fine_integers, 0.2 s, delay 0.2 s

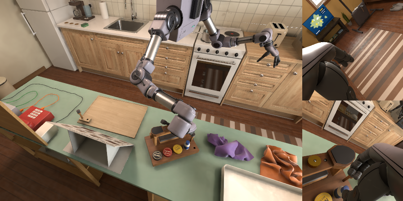R 390 -511 204, 0 0 -100, 0 100 0, 30, tips 15 24 124, 23 70 125, 5 69 125, -11 40 66, -27 38 59. L 593 426 257, 0 0 -100, -100 0 0, 96, tips 15 12 123, 26 -105 124, 5 -106 125, -16 -106 122, -40 -102 103. Base. Camera 530 -934 892, -45 53 -72, 77 63 -1
38998,-51112,20434,-73,31394,-53,3037,1513,2413,12417,2252,6973,12529,500,6927,12520,-1131,4002,6561,-2703,3753,5905,59333,42638,25742,-22212,22206,-21,9600,1503,1198,12309,2592,-10544,12443,500,-10621,12530,-1612,-10634,12168,-3973,-10203,10318,0,0,0

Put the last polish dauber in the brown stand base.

38857,-51296,20457,-62,31402,-68,3061,1507,2422,12417,2264,6977,12528,500,6921,12523,-1151,3982,6550,-2747,3808,5848,59213,42463,25608,-22219,22213,-21,9600,1500,1194,12310,2592,-10540,12445,500,-10616,12531,-1612,-10633,12168,-3972,-10201,10319,-5428,-4763,-1583
